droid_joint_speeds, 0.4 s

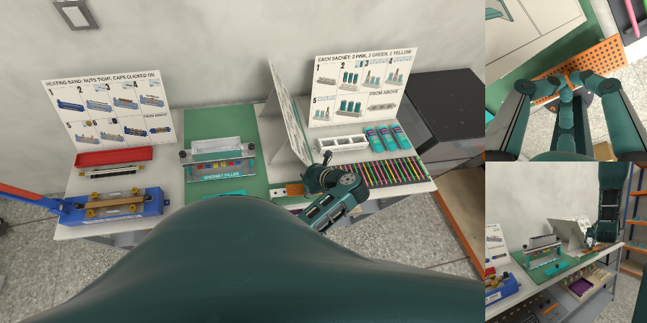R joints 60 11 94 47 -96 100, 357 -281 71, 14 0 -99, -87 -47 -12, 3, tips 0 -7 152, 12 7 153, -7 4 151. Torso joints 748. Base. Head -7 62. Camera 94 -8 824, 47 -6 -88, -12 -99 0

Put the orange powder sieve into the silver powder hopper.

[0.01, 0.00, 0.20, 0.02, -0.15, 0.15, 1.00, 0.000, 0.000, 0.000, 0.000, 0.000, 0.000, -0.001, 0.005, 0.000, 0.000, 0.000, 0.000, 0.000, 0.00, 0.00]
